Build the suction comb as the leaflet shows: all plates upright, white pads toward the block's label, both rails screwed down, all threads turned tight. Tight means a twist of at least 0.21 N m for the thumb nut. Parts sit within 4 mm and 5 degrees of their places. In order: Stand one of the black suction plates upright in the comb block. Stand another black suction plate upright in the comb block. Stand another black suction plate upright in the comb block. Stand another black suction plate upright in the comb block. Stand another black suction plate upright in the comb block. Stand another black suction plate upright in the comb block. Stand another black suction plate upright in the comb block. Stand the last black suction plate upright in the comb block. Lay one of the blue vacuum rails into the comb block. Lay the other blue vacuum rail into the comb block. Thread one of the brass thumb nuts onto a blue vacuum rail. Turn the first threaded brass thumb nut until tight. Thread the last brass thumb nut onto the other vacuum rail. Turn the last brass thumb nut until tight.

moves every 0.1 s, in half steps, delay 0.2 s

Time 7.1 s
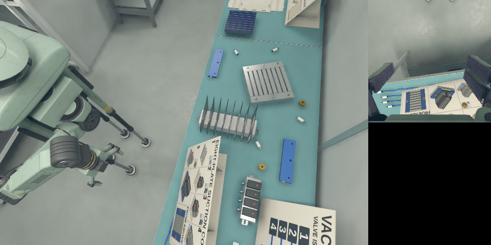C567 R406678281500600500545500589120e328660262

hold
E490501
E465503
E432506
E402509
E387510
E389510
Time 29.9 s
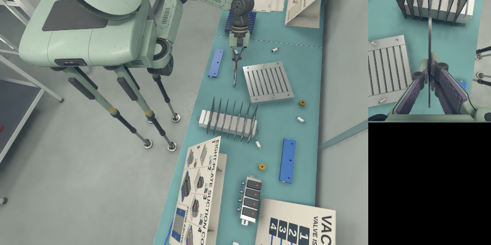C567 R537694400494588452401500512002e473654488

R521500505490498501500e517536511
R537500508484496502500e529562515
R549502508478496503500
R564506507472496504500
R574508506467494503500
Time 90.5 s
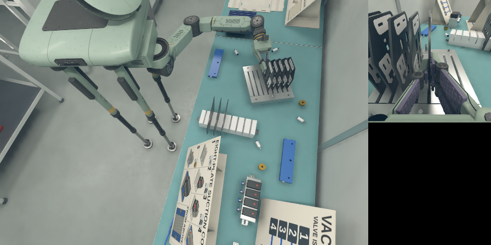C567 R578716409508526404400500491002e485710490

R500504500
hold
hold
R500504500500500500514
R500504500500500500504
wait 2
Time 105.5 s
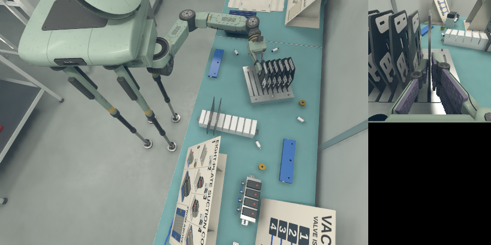C567 R572716409508526404400500491007e480703494

hold
R501490502
R499480504
R501468508e501476502
R501460508
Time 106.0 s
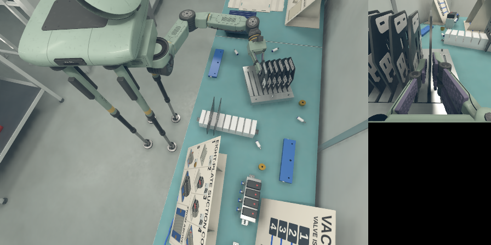C567 R572716409508526404400500491010e480703494

R500450511
R500444513
R499438515
R497436510502502499500
R491434499506502500500e500448500
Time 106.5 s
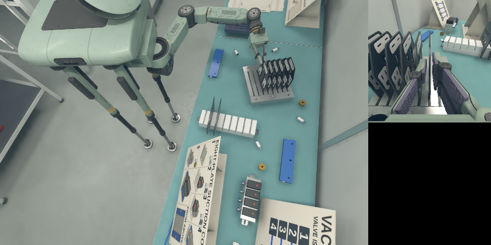C567 R572704412509526404400500491010e479697494

R484436484513502500500
R474450462522504497500
R468464444530506496506
R462476433537508496500e502402480
R460486434537506496500
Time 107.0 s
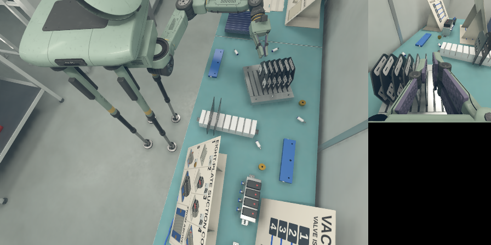C567 R568688409507535407400502493010e479682494

R453492434537506496500
R450500437537508496500e510438473
R449504439537508498500e519458474
R449508444537506498500e525468474
R449508446537506496500e529470469
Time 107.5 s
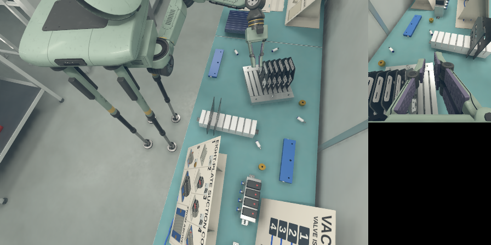C567 R557684392503564423400506501016e480659488

R449508446537508496500e536472464
R448508442537508496500e545470454
R447506440537508496500e551468446
R447504440537506496500e557470438
R449504444537506496500e562472428
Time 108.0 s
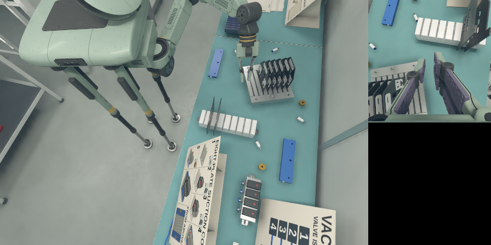C567 R545686378502584446401508509016e489651479

R449506444537508498500e563474419
R449506444537508498500e563478408
R448506442537506496500e564482397
R447506440537506496500e563486385
R452508443537506496500e555492379
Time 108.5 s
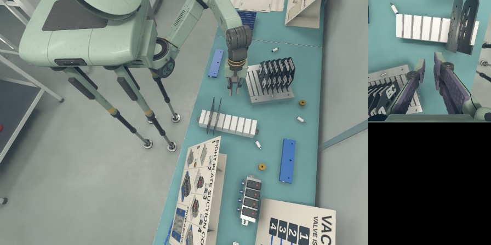C567 R531688363502597478402506518016e505644459

R452508443537508496500e550500370
R453510444535508496500e543510368
R455516450531506498500e536520377
R469528466523504498500
R486536484
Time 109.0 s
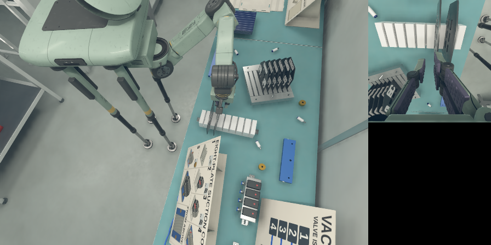C567 R517690345506599515404502526016e520642426

R497536497502500499500
R499534503
R498532501
R500532500
R500526500
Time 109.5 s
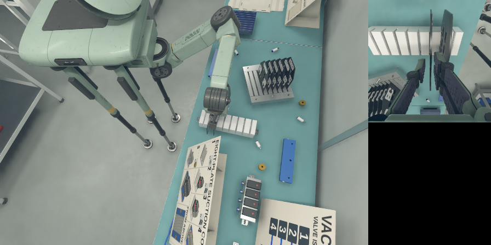C567 R512698341507597525404500528016e524646414

R500522500
R498516501
R499510503
R501506502
R500502500
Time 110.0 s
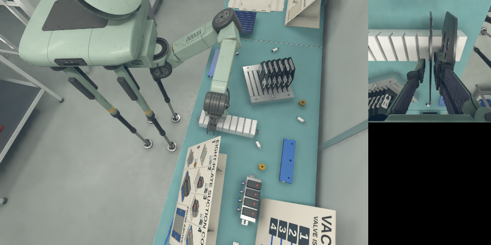C567 R512705341507597525404500528016e525649414

hold
hold
R500500500500500500484
hold
hold
hold
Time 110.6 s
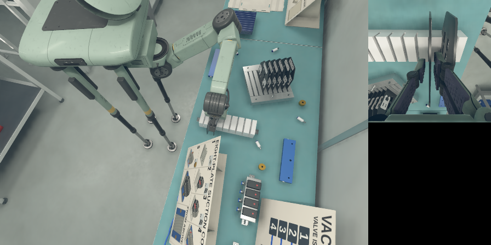C567 R512706341507597525404500528016e525649415

hold
hold
hold
hold
hold
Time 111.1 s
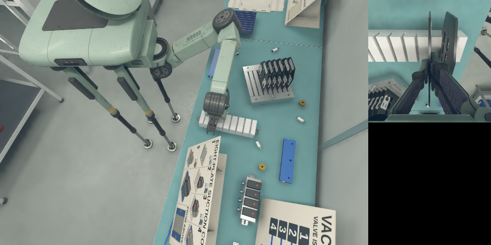C567 R512706341507597525404500528003e525649415

hold
R500494500
R500486500
R500478500
R500474500
R500466500
R501460502
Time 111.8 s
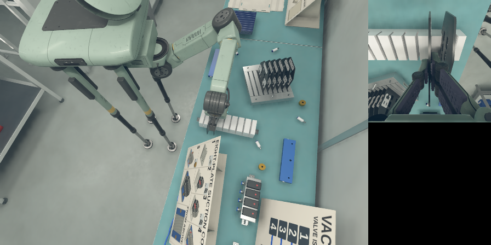C567 R512703341507597525404500528002e525648415

R508462510496500501500
R515470520491498503500
R530480538481496507500
R540488554471494508500
R545496561467492509500e501560623
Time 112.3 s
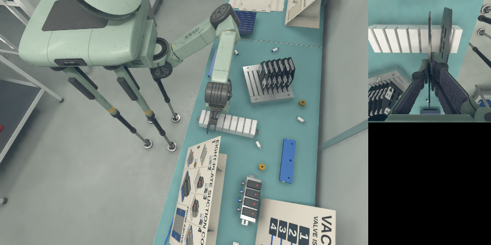C567 R514694343506598521404500527002e523646419

R541500556465492510500
R537502551465494508500
R537500551465494508500
R535502547465492508500
R536504542465492508500
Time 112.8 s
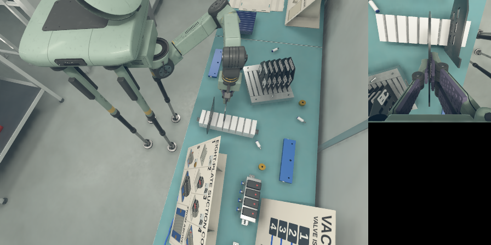C567 R524693358498600491402500522002e522661449

R536504542464492506500
R534506543466494506500
R534506543464494506500
R532508544464492506500
R532510544463492504500
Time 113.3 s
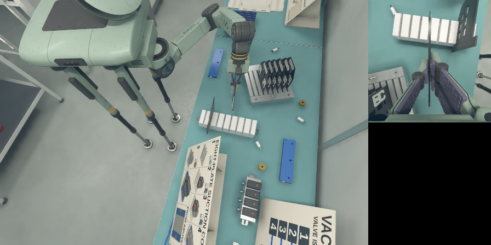C567 R533694370494591459401500515002e513683470

R532512544463492504500
R534514543463492504500
R533512539465492504500
R519508525479496501500
hold
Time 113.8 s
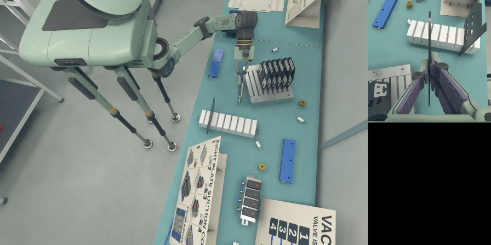C567 R542697382494571430400500508002e501709480

R500500500
hold
hold
Re487472517
Re474442535
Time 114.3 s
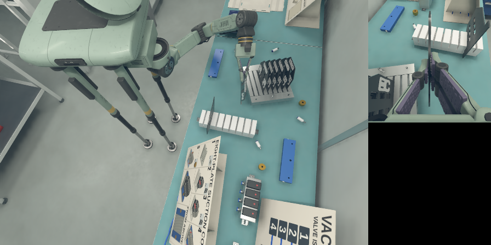C567 R545698385495564424400500506002e498715481

Re467426539
Re465420538
Re466416531
Re469418521
Re468416518
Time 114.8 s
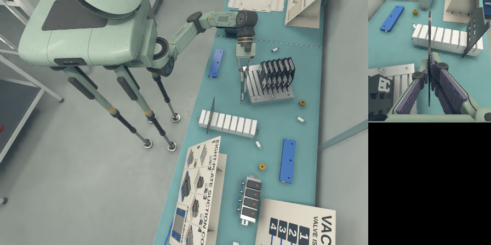C567 R545698385495565424400500506002e491701488

Re468414511
Re470416504
Re472416499
Re475418494
Re480440492
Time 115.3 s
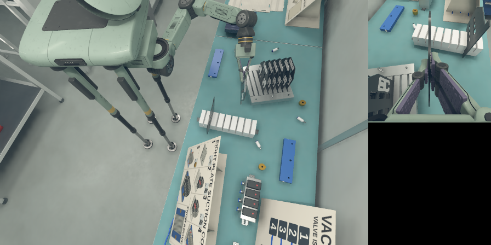C567 R545698385495564424400500506002e483678492

hold
hold
hold
hold
R517508519484496502500
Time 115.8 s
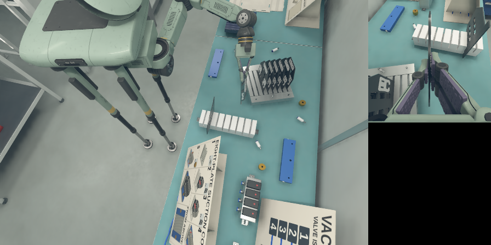C567 R545698385495564424400500506002e479666491

R535516541469492502500
R547524556463490502500
R547526556465490502500e481600519
R546528554468490500500
R548530551472490499500
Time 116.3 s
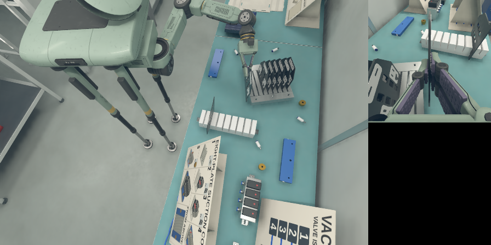C567 R552702394499547412400500501002e477681495

R546528545478492499500
R539524537485494499500
R528518526491494499500
R519512519496496499500
R510506509
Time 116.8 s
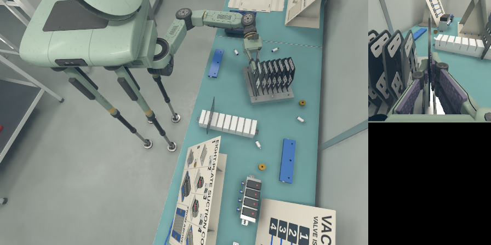C567 R564709406506527404400500493002e475702496

R503502503500498500500
hold
hold
R501500504
R503500508498500501500
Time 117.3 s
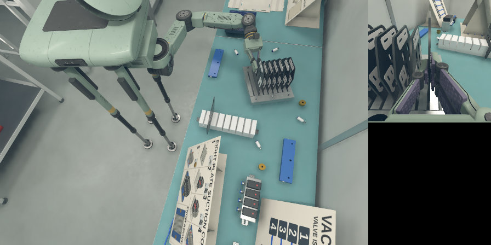C567 R565710407508526404400500491002e475704495

R502502506
R501504502
R500506500
R501506502
R501508502
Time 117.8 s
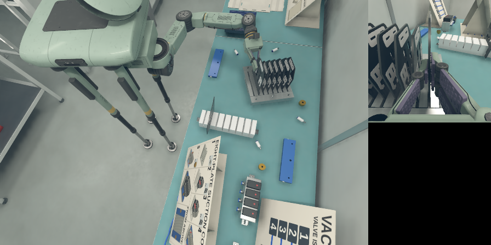C567 R566710409508526404400499492002e475705495

R500510500
R500512500
R500512500
R501510502
R501510502
